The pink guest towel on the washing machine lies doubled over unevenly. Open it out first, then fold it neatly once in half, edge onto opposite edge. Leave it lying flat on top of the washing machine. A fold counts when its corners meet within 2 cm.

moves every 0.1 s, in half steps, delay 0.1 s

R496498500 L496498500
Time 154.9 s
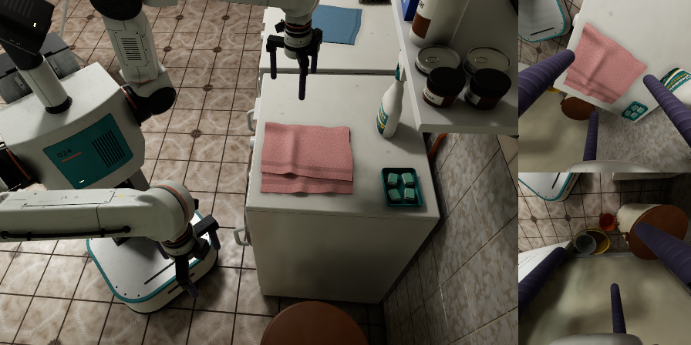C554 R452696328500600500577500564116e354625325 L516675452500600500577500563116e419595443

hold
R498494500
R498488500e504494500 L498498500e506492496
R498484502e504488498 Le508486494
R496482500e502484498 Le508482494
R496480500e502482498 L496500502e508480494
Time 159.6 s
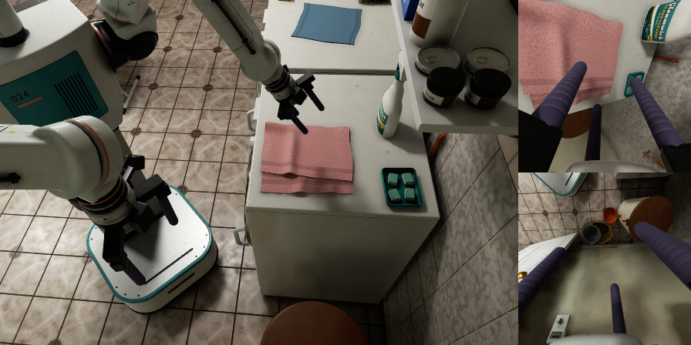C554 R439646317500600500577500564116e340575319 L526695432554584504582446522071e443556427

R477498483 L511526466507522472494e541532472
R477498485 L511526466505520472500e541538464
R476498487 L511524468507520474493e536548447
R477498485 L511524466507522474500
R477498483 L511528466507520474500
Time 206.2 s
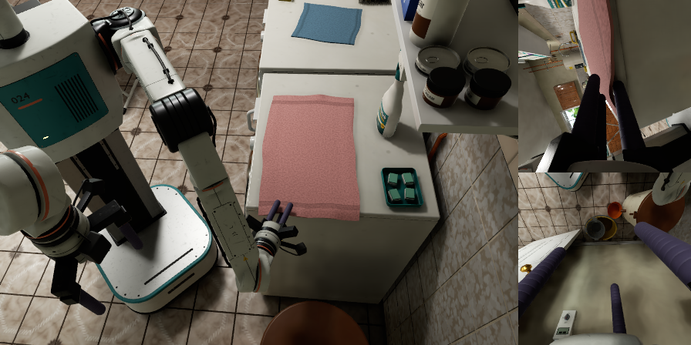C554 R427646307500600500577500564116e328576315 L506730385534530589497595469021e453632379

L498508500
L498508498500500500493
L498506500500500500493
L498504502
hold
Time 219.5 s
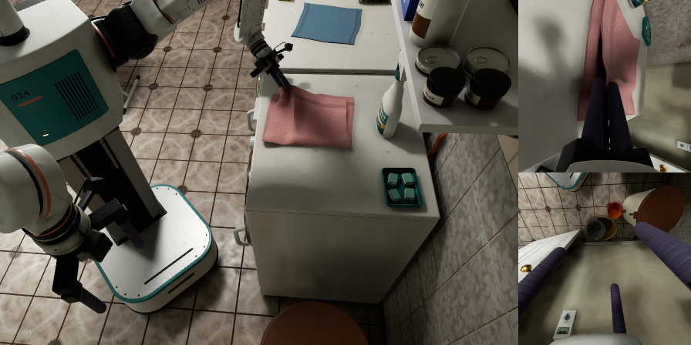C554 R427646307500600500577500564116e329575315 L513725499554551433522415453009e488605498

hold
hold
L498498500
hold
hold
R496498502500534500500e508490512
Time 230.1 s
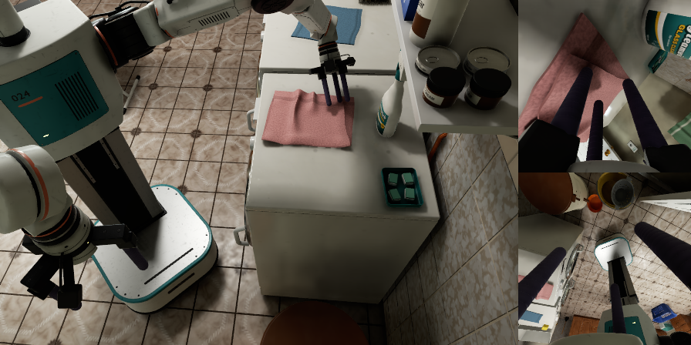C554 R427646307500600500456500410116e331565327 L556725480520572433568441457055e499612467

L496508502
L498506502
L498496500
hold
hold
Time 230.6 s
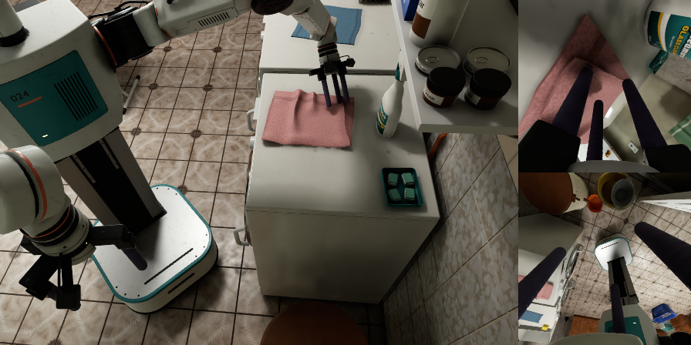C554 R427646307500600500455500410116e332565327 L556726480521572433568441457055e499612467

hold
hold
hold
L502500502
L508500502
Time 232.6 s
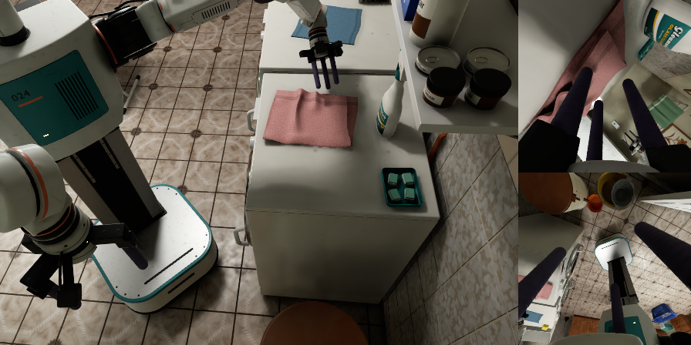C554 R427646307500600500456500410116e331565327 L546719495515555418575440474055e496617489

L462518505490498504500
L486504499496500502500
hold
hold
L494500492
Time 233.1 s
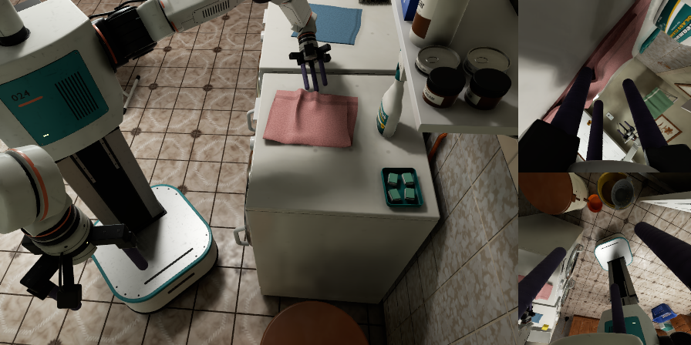C554 R427646307500600500456500410116e332565326 L538723497514548414578441479055e494620495

L491500482
L493500478
L495498476
L495498476
L495498476
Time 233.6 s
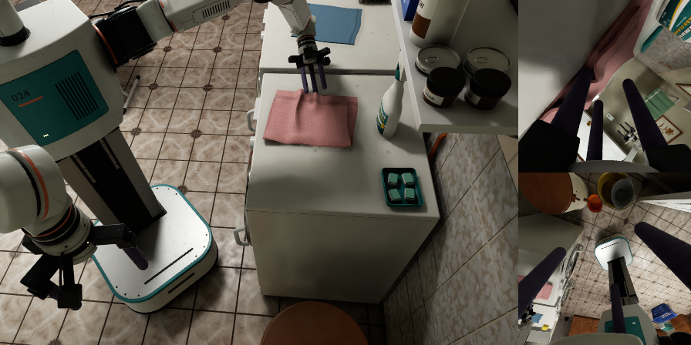C554 R427646307500600500456500410116e332565326 L537724492514549414578441479055e495618492

L497496474
L497496474
L497498484
hold
hold
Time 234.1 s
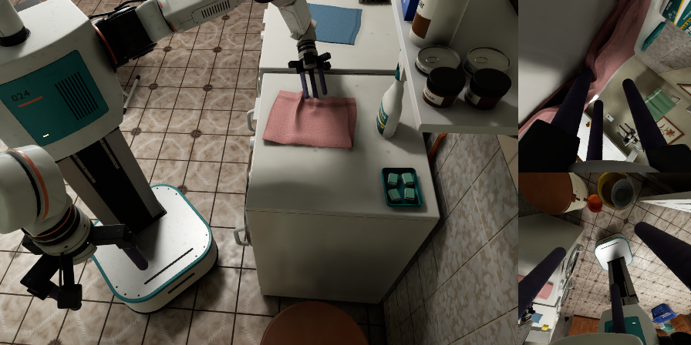C554 R427646307500600500456500410116e332565326 L537724486514549414578441479055e496616489

hold
L498498498
L498498498498498500500
L498498502
L498500510
L499500522
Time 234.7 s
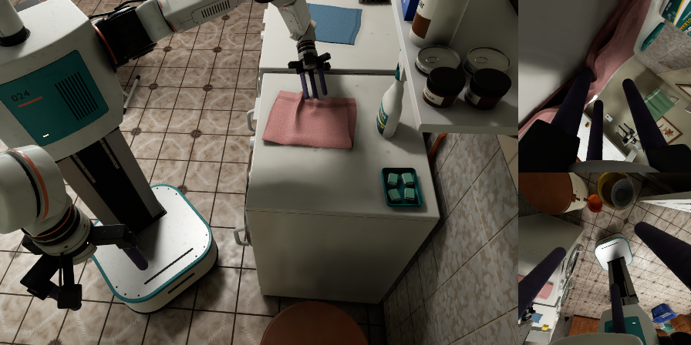C554 R427646307500600500456500410116e332565326 L537724487515548413578441480055e496617490

L499498532
L499498538
L499498534
L499498522
hold
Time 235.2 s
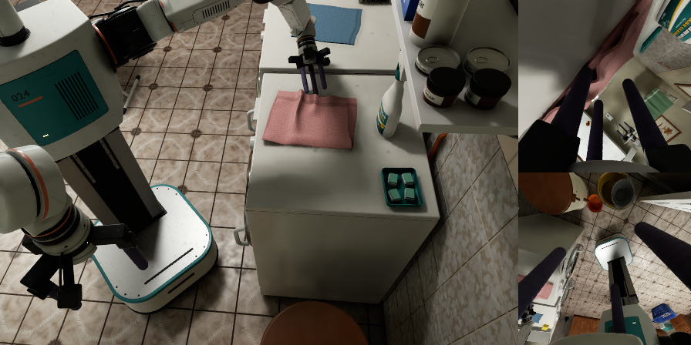C554 R427646307500600500456500410116e332565326 L538724495515548413578441480055e494620494

hold
hold
L498492500
L498484500502500502500
L504480500512494510500
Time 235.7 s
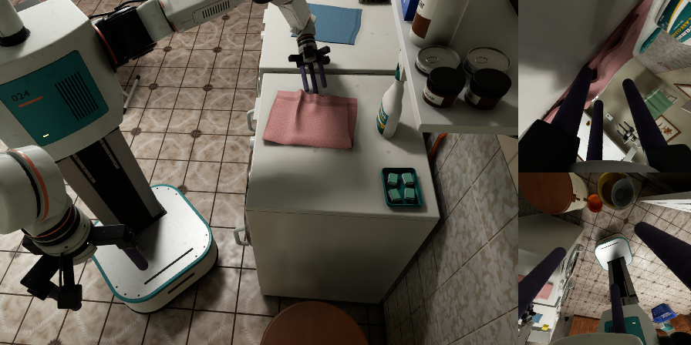C554 R427646307500600500456500410116e332565326 L538723495515548414578441480055e495619493

L510480500519490519500
L514484499523488523500
L516492499525486525500
L518498499525486525500
L518502499523486525497
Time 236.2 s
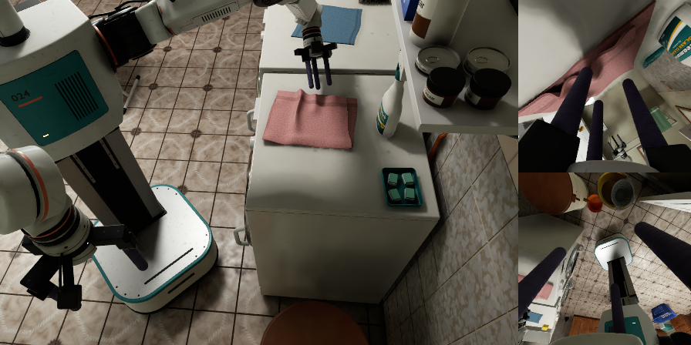C554 R427646307500600500455500410116e331565326 L542720495512567426590462480055e499615474

L520502499523486525500
L522502497525488523500
L520502493525488523500
L518504491525486525500
L516510491525486525500
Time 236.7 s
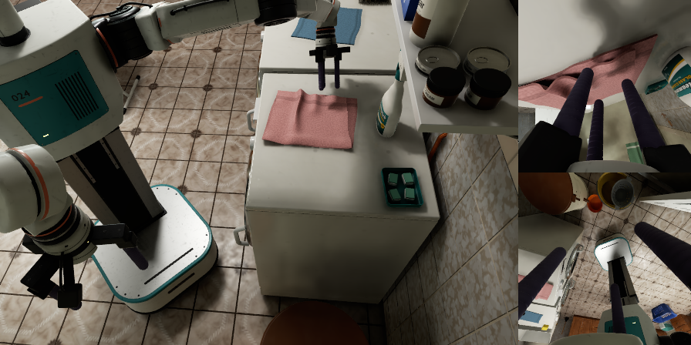C554 R427646307500600500456500410116e331565327 L548721494503582443598486485052e500619459

L516518491523486523500
L516522489523486523497
L514522489523488523500
L508514492516494513500
hold
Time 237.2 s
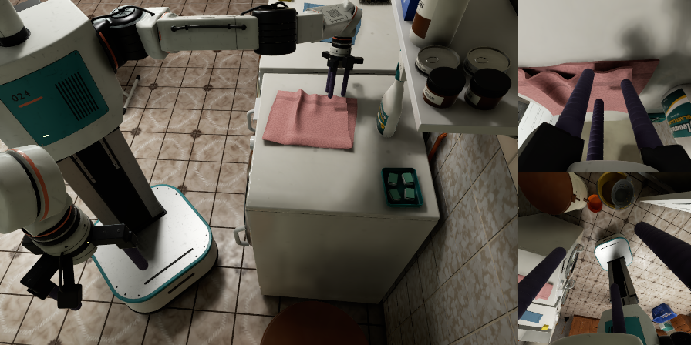C554 R427646307500600500456500410116e331565327 L553727491487592464599513498049e501632445

hold
hold
L498496500500500500500
hold
hold
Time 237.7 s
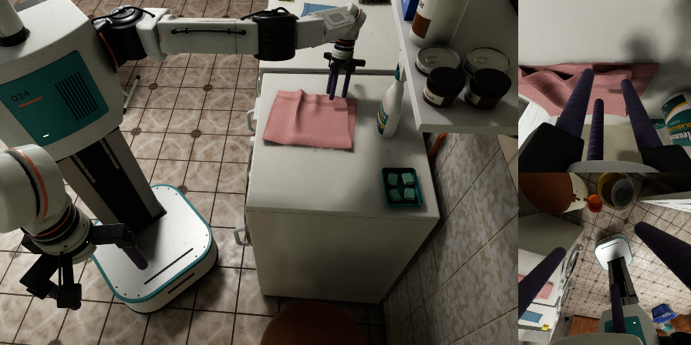C554 R427646307500600500455500410116e331565327 L553727491487593465599513499049e501632445

hold
hold
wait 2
L498500500500498500500
L498504500500492500500
L498508502498490500500
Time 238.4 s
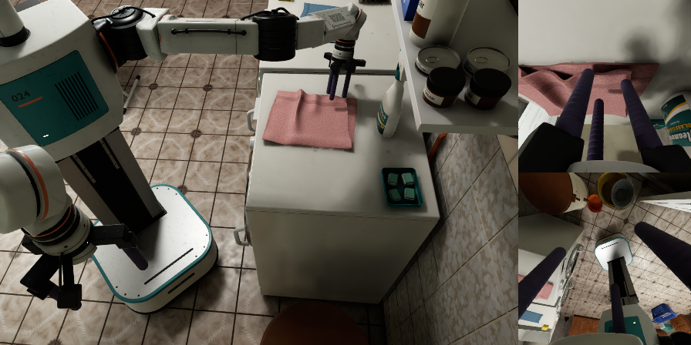C554 R427646307500600500455500410116e331565327 L553728491488593465599513499049e501632445

L498508502498492500500
L498508502500494500500
L498506500
L496506500
L496506500
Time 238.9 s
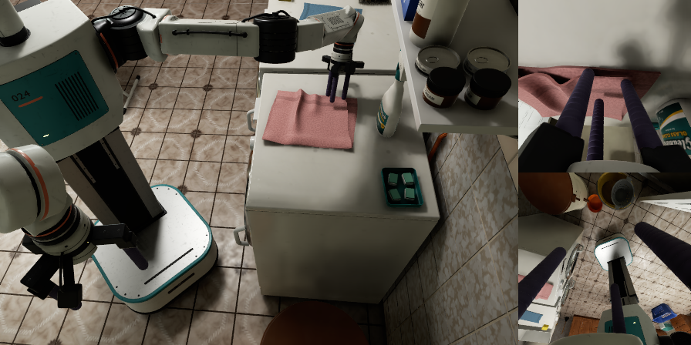C554 R427646307500600500456500410116e331565327 L554731491490592463599513506049e501634446

hold
hold
L498498500
hold
hold
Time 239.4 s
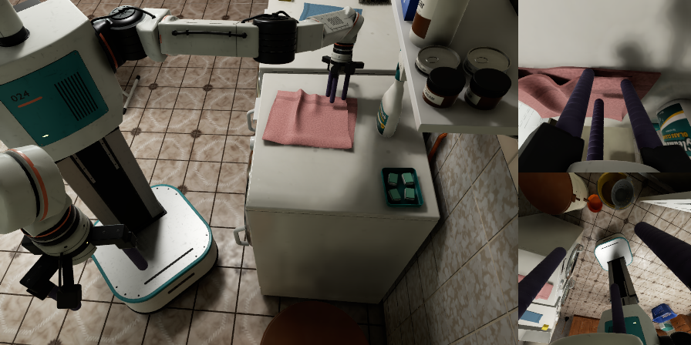C554 R427646307500600500456500410116e331565327 L554731491490593463599513506049e501634446

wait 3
L496500500
L496502500500500500507
L500502498500496500500
L502500496500492502514
L504500496500492502500
L504502496500492500507
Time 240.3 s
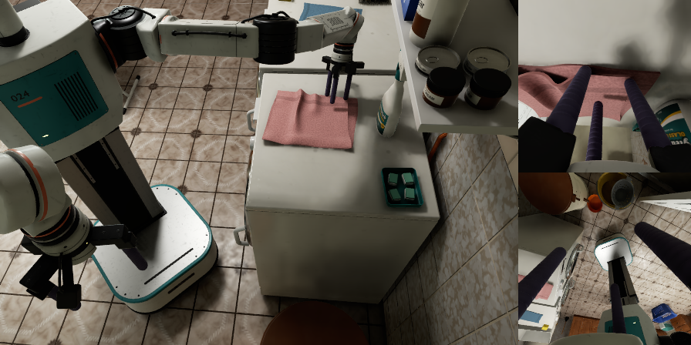C554 R427646307500600500455500410116e331565327 L554731491490593463599514509062e501635445

L504500496500492500500
L504502496500494502500
L502500496500496500500
hold
hold
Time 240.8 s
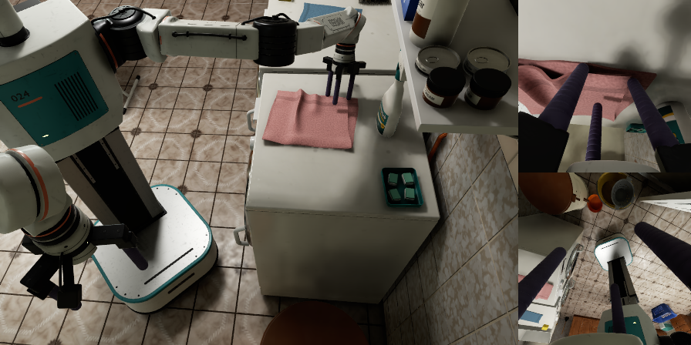C554 R427646307500600500456500410116e332565327 L556730490491593464598515515069e501635445

hold
L498496500
L496490500498504500490
L490492506498514500490
L484496511500520498490
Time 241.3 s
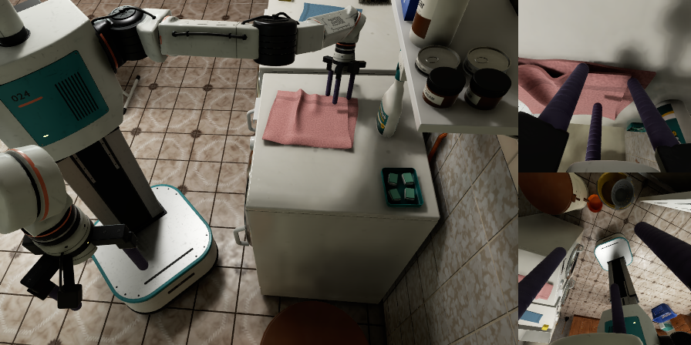C554 R427646307500600500455500410116e331565327 L555730490490592463598515510068e501634446

L486498507500514500500
L492500502502506502495
L498504500
L498506500500500500495
L496506502
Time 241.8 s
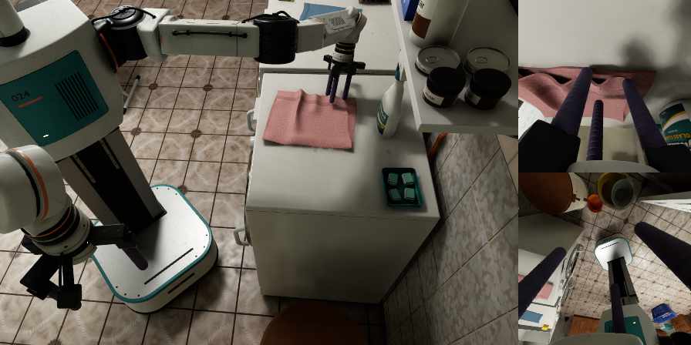C554 R427646307500600500456500410116e331565327 L554731491487593465599515503054e501634446

L496504502500500500504
hold
L498504500500498500506
L500504500
L502504498500496500506
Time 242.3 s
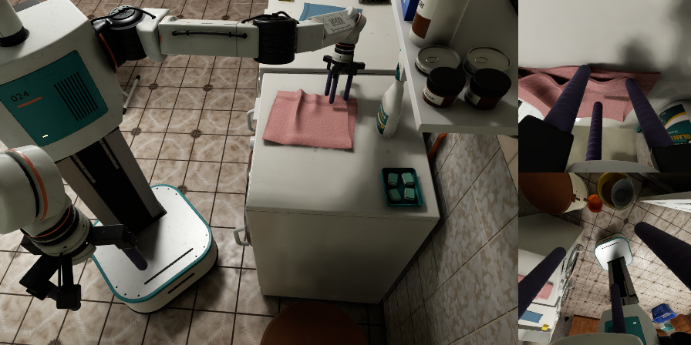C554 R427646307500600500456500410116e332565327 L554731491487593465599515504063e501635446

L504504496500494500500
L502504496
L504502494498496500500
L504502494498496498500
hold
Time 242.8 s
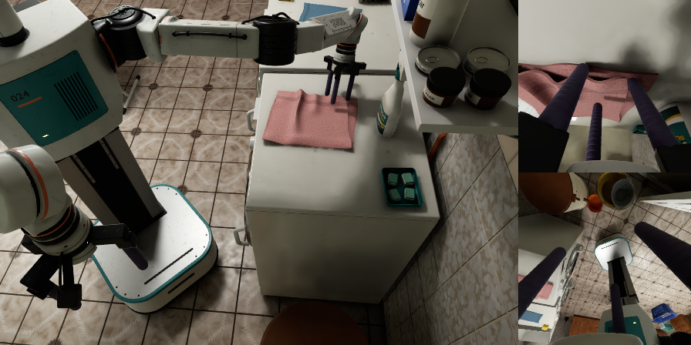C554 R427646307500600500456500410116e332565327 L555731491488593465598516509069e501636446

L500502496498498498503
L500502496498500498503
L498502498498500498503
hold
hold
L498498500504500508500
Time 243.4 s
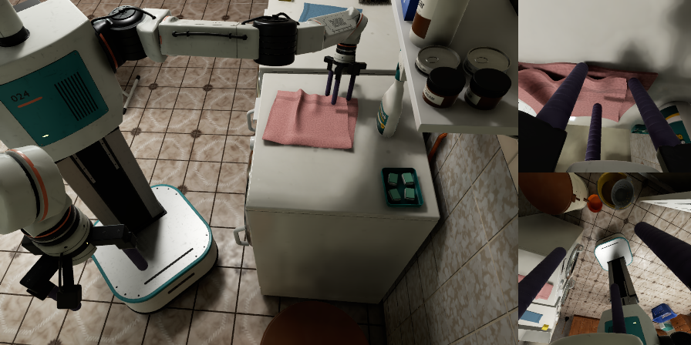C554 R427646307500600500455500410116e331565327 L555731490488593465598516509072e501636446

L496492500507500516500
L490492500504500512500
L482494499500500504497
L478496501
L478496501
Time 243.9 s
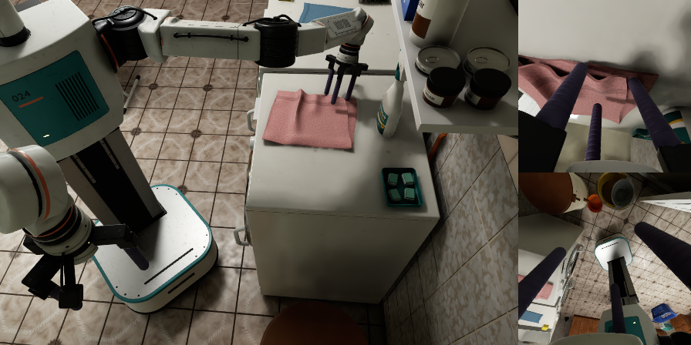C554 R427646307499600500456500410116e331565327 L553730490481593467597524509069e501636445

L480498501
L482498501
L488498502
L494498502500500500503
hold
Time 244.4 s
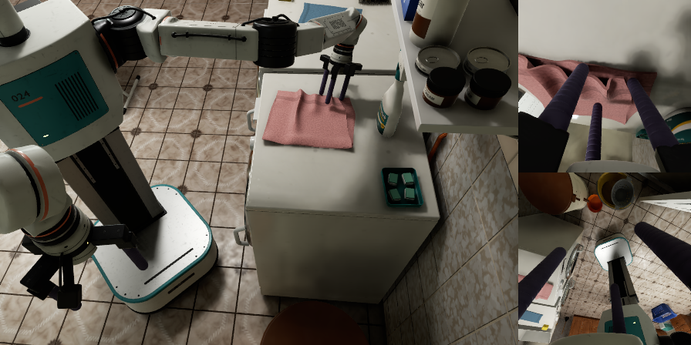C554 R427646307500600500456500410116e331565327 L549730491481593467597524509069e500635443

hold
hold
L496496500500500500497
hold
L498498500
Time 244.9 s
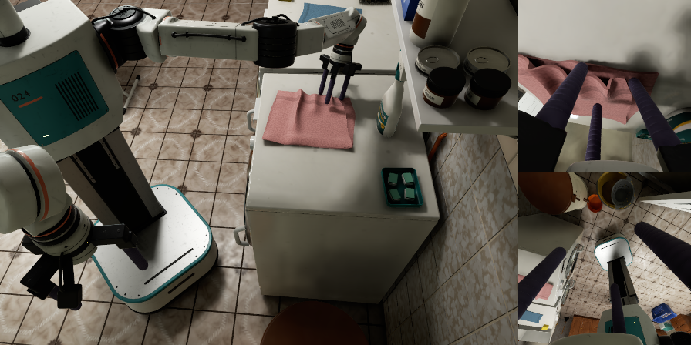C554 R427646307500600500456500410116e331565327 L549730491481593467597524509070e500635443

hold
hold
hold
L496490500
L496480500
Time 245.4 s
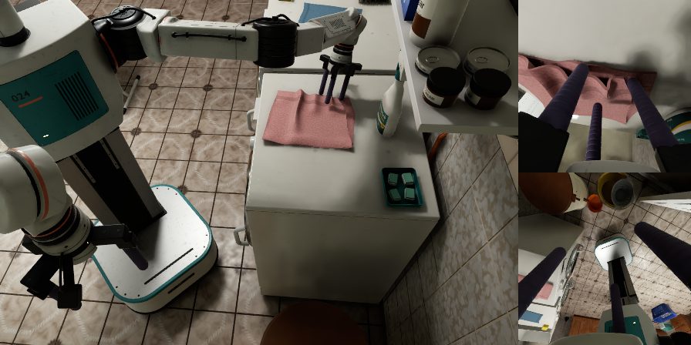C554 R427646307500600500456500410116e331565327 L549729491481593467597524509069e500635443

L498470500
L498466500500500500503
L498478500
hold
hold
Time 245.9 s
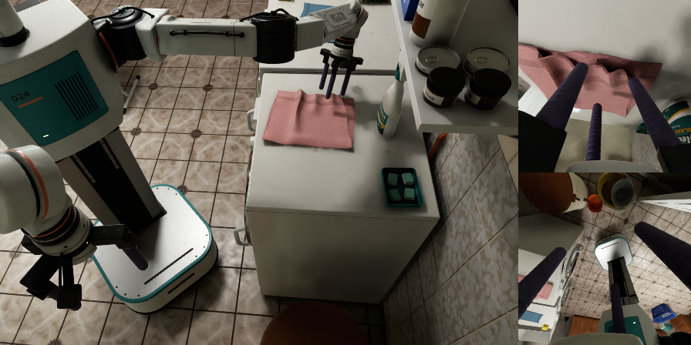C554 R427646307500600500456500410116e331565327 L549724491481593467597523509072e500631442

hold
L496496500
hold
hold
hold
L506496502
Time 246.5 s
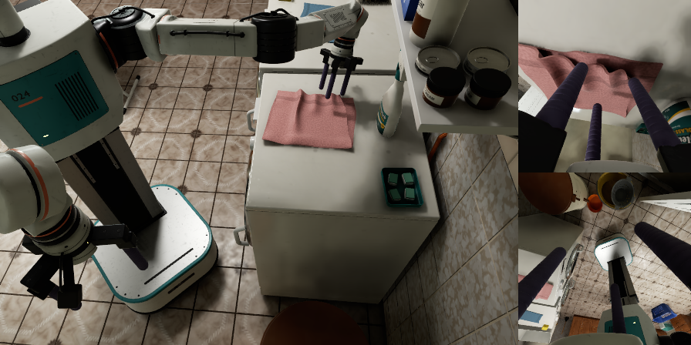C554 R427646307500600500456500410116e331565327 L549724491481593467597524509072e500631442

L512494502
L514494503
L516494503
L518496503
L520496501
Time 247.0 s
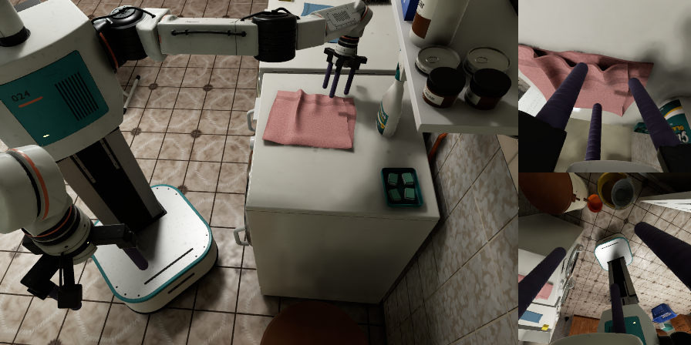C554 R427646307500600500456500410116e331565327 L553723491480592467597524509072e501632446

L518494499
L512492496500500498500
L494488490496500488500
L477484483491500476500
L461484482491500470500
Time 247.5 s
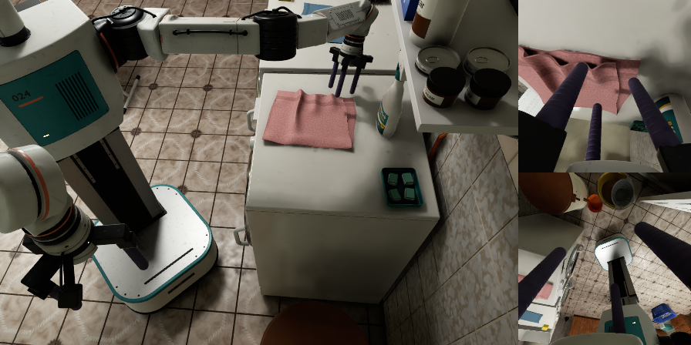C554 R427646307499600500456500410116e331565327 L557722490483593466597521509072e501631446

L455490482491500470500
L451498482489502470500
L445504484489502468500
L454506488491500476500
L476502493496500490500
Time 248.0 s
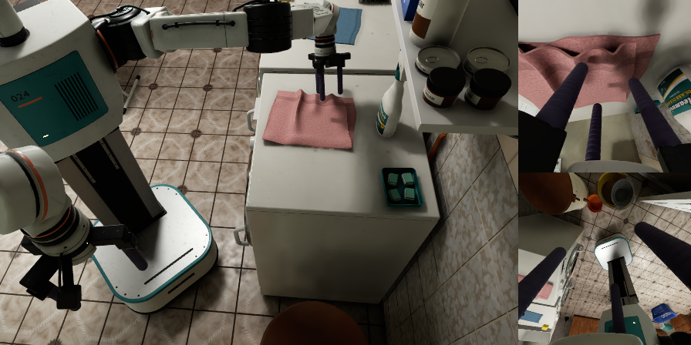C554 R427646307499600500456500410116e332565327 L543721485514589457599489508072e496617435

hold
hold
hold
L516494501
L538490499
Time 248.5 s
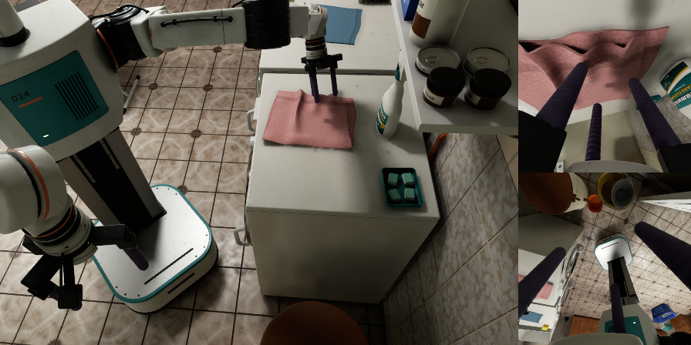C554 R427646307499600500456500410116e331565327 L542722484515589456599487508072e496617435

L554494498
L558500496
L544506498
L524512501
L510512500
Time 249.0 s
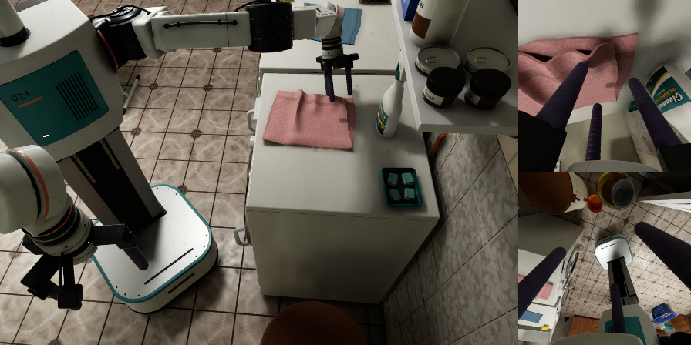C554 R427646307500600500456500410116e331565327 L555722484515589456599488508072e498621438

L504510500
L504510500
L506510500
L506510500
L504508500
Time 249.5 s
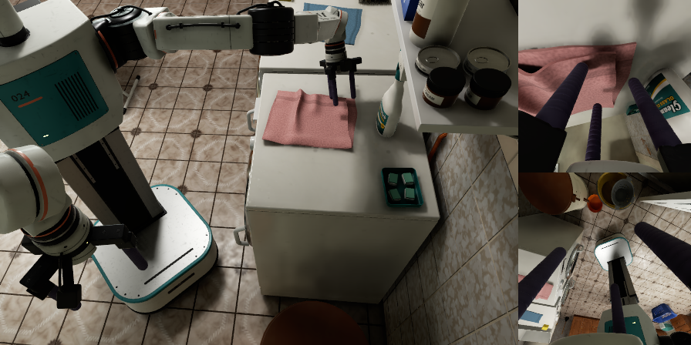C554 R427646307500600500455500410116e331565327 L558726484515588456599487508072e499625440

hold
hold
hold
L498500500498500498500
hold
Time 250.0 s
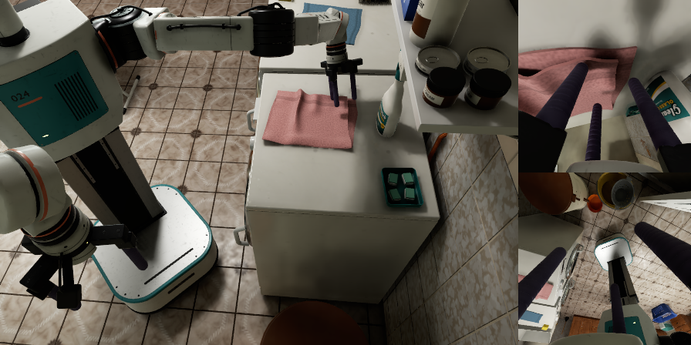C554 R427646307500600500456500410116e331565327 L559727484515589456599487508072e499626440

hold
hold
L496490500
L492478500
L470470501
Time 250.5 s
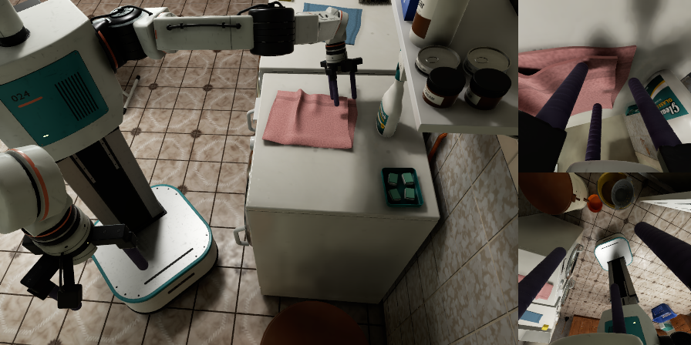C554 R427646307499600500456500410116e331565327 L558725484516588456599487508072e499624440

L446468502
L428478503e491476480
L424492505
L440508506
L464518505
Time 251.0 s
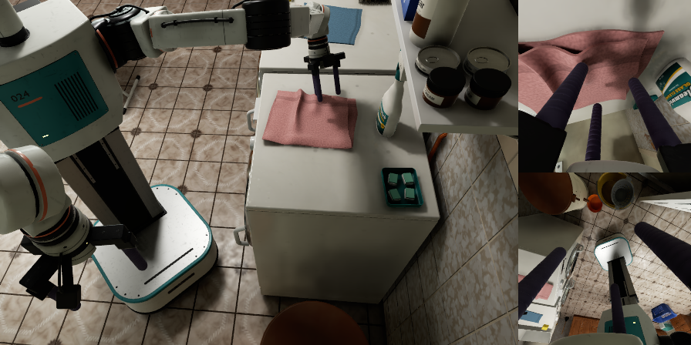C554 R426646307500600500455500410116e331565327 L543721485517588456599486509072e497617436

L490518504
L508512500
L518506497
L524502497
L530498497
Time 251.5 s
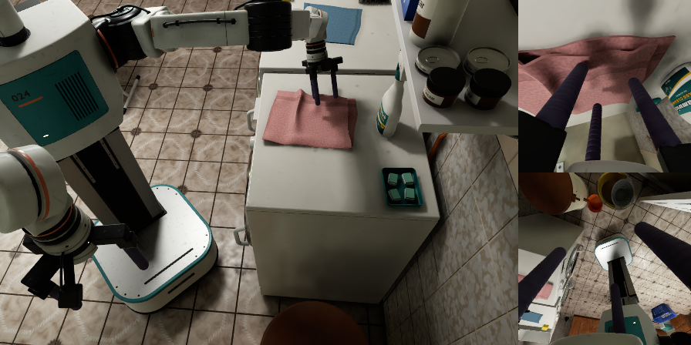C554 R427646307500600500456500410116e332565327 L544725485516588455599486508072e497619437

L536496497
L538498495
L534498495
L520496497
hold
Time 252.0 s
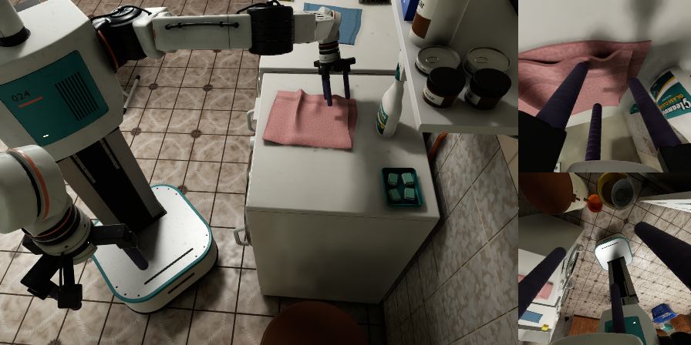C554 R427646307500600500456500410116e331565327 L553726484515588455599487508072e498623438

hold
hold
L514498499
L530500497
L534500497
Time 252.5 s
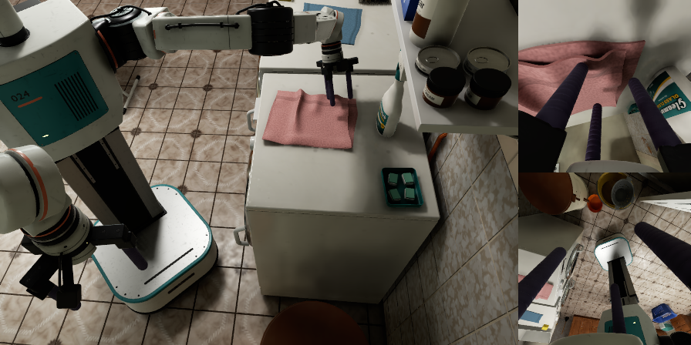C554 R427646307500600500455500410116e331565327 L557726483516588455599486508072e499624439

L530500497
L524500497
L516498497
L508488498
L496478502502500498500
